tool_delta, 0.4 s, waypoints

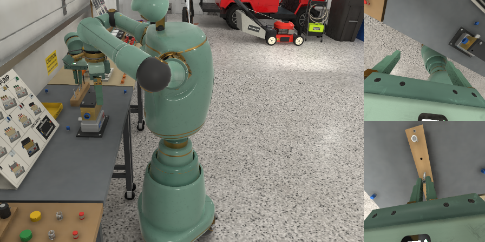R -514 625 1505, -1 100 0, -100 -1 -4, 9. L -268 445 968, 0 100 0, -30 0 95, 110. Base. Camera 1567, 2 49 87, 100 -4 0

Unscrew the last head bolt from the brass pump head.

R499500500500500500511 L500500500 B500500500
